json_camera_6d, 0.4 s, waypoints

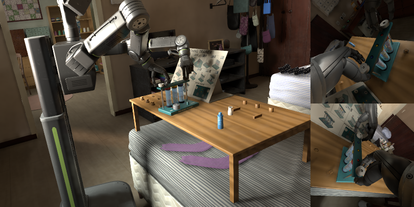R 27 -100 1325, 10 95 31, 98 -14 11, 38, tips 12 14 104, 17 65 106, 3 65 106, -10 66 102, -23 67 91. L 164 -144 1413, 10 94 31, -6 -31 95, 39, tips 13 -14 104, 20 -65 105, 5 -65 105, -8 -34 55, -18 -33 50. Base. Camera 698, -10 -94 -31
{"right": {"position": [0.027, -0.100, 1.325], "rotation": [-0.151, -0.293, 0.944, 0.983, -0.142, 0.113], "gripper": 0.038, "thumb": [0.012, 0.014, 0.104], "index": [0.017, 0.065, 0.106], "middle": [0.003, 0.065, 0.106], "ring": [-0.010, 0.066, 0.102], "little": [-0.023, 0.067, 0.091]}, "left": {"position": [0.164, -0.144, 1.413], "rotation": [-0.993, 0.111, -0.027, -0.061, -0.308, 0.950], "gripper": 0.039, "thumb": [0.013, -0.014, 0.104], "index": [0.020, -0.065, 0.105], "middle": [0.005, -0.065, 0.105], "ring": [-0.008, -0.034, 0.055], "little": [-0.018, -0.033, 0.050]}, "base": [0.000, 0.000, 0.000]}

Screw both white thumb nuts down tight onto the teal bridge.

{"right": {"position": [0.027, -0.100, 1.326], "rotation": [-0.161, -0.293, 0.942, 0.982, -0.144, 0.123], "gripper": 0.027, "thumb": [0.012, 0.019, 0.104], "index": [0.017, 0.057, 0.106], "middle": [0.003, 0.058, 0.106], "ring": [-0.010, 0.058, 0.102], "little": [-0.023, 0.061, 0.091]}, "left": {"position": [0.164, -0.144, 1.414], "rotation": [-0.993, 0.112, -0.028, -0.061, -0.308, 0.950], "gripper": 0.028, "thumb": [0.013, -0.020, 0.104], "index": [0.020, -0.060, 0.106], "middle": [0.005, -0.059, 0.105], "ring": [-0.008, -0.034, 0.055], "little": [-0.018, -0.033, 0.050]}, "base": [0.000, 0.000, 0.000]}
